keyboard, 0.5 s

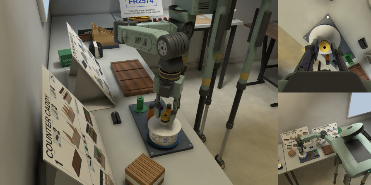R 98 488 613, 0 100 0, -92 0 38, 38. Base. Camera 612, 1 55 84, 100 -2 0

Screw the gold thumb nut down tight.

> e29 x18
